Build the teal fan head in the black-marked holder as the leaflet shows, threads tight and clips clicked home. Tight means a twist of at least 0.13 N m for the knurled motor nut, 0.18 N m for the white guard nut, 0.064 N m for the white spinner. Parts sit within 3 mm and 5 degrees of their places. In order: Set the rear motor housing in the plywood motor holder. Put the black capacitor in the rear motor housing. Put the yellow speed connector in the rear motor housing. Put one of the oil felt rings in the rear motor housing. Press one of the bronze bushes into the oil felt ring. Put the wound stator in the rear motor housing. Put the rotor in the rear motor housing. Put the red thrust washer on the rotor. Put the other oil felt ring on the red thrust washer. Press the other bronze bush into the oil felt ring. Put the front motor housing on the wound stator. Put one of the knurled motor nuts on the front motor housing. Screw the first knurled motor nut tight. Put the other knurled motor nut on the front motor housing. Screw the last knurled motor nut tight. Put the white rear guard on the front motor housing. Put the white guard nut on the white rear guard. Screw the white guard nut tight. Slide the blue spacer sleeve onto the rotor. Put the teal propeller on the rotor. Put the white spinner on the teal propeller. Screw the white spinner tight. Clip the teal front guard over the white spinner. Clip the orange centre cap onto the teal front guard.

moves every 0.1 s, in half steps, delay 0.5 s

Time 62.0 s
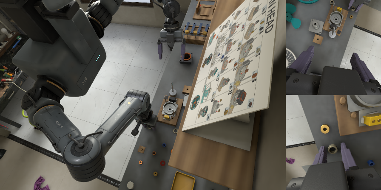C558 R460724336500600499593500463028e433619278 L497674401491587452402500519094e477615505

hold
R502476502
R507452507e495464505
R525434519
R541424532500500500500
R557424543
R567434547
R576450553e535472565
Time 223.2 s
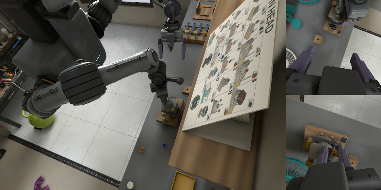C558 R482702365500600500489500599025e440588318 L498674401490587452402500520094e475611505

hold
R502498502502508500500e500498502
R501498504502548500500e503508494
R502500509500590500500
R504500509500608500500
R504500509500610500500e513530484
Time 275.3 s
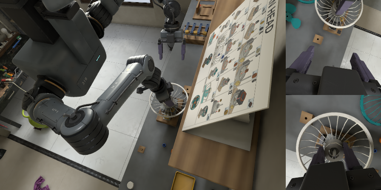C558 R490693356525597503515500401047e438604292 L497674401491587452402500519093e477616505

R500506500500500498500
R502512500e502500502
R502514500
R500508500
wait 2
R500502500500500500514
R500502500500500500510
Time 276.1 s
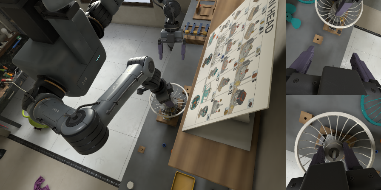C558 R490696356526596504515500401047e438604292 L497674401491587452402500519093e477616505

hold
hold
hold
hold
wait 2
R500492500
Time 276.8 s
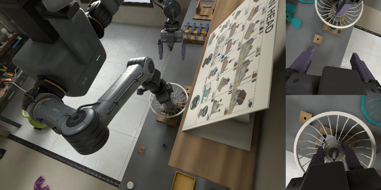C558 R490696356526596504515500401062e438604292 L497674401491587452402500519093e477616505

R500476500
R502472500498490502500
R502480498492470501500
R500490500486448501500
R498494500482430501500e495476513
R498494500480418500500
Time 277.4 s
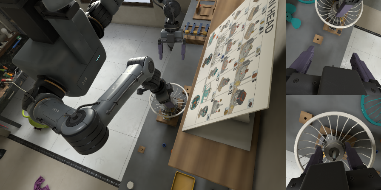C558 R490693356526596504515500401057e438603292 L497674401491587452402500519093e477616505

R496496499477414502500
R498498500479414502500e497476518
R498498500481412503500
R498498500482412501500
R498498500482414501500
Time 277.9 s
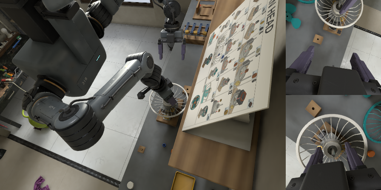C558 R490690356524597504564487424057e436597294 L497674401491587452402500519093e477616505

R496498499482414501500e494474519
R496498499484412501500
R496500499483412503500
R498500498485412503500e496478522
R498500500485412503500
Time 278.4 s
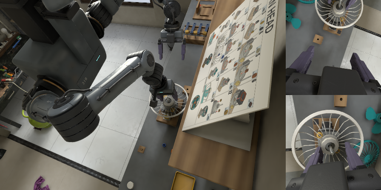C558 R489689355519598503598481500057e435592298 L497674401491587452402500519093e477616505

R498500500487412502500
R498500500487412502500
R498500498487412502500e493478525
R498500500489412504500
R498498500491412504500
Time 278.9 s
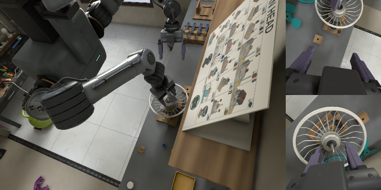C558 R489689355515599502564489576057e434585304 L497674401491587452402500519093e477616505

R498500500491412502500e493482525
R496502499491412502500
R496500501491412502500
R498500500493412503500e500496510
R498500500495412505500e503502505
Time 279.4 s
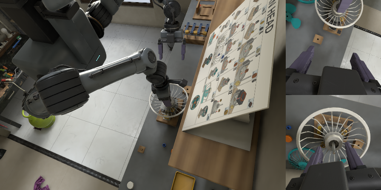C558 R488689355510600502484500599057e432580310 L497674401491587452402500519093e477616505

R500502500495412505500e506506503
R502502502495412503500e505504507
R502500502495412503500e505502507
R504498501497410504500e502500509
R502500500497410504500e503502505
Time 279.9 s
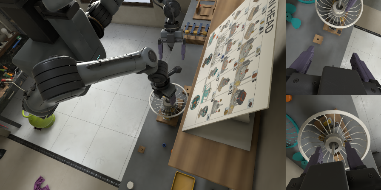C558 R487689355505600501415504552057e432577315 L497674401491587452402500519093e477616505

R502500500497422504500
R502500500500440502500e504504503
R502500500500462502500e506508491
hold
R500500500500498500500
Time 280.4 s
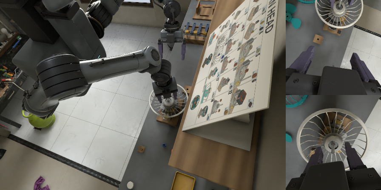C558 R487690356501600500405501469057e433578317 L497674401491587452402500519093e477616505

hold
hold
R498514500
R498528502
R500532502
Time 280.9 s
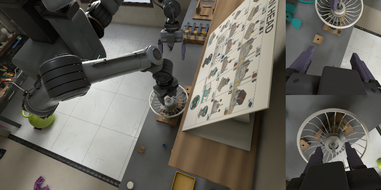C558 R488690356500600500419500441057e434579317 L497674401491587452402500519093e477616505

R500526500
R500514500
hold
hold
R500500500500500500460
R500500500500500500460
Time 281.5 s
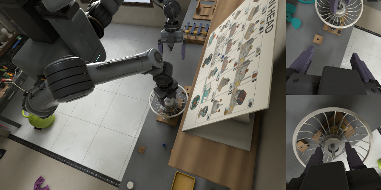C558 R487695356500600500419500442057e436582317 L497674401491587452402500519093e477616505

R500500500500500500460
R500500500500500500460
R500500500500500500490
R500500500500500500490
R500500500500500500490
hold
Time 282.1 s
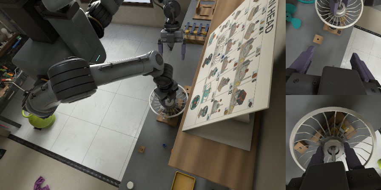C558 R488696356500600500419500442048e437583317 L497674401491587452402500519093e477616505

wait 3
R500500500500548500500
R500500500500596500500
R500500500500610500500
R500500500500612500500
R500500500500614500500
R500500498500612500500e506524479
R500500498500612500500
R500500498500614500500
